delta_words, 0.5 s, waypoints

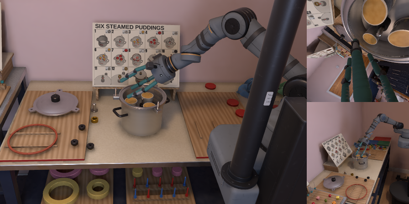R -56 674 1157, -78 62 12, 61 79 -9, 68. Base. Camera 864, 4 54 84, 100 -7 0

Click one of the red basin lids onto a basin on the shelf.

R right 29 up 49 away 17 open 15 B500500500
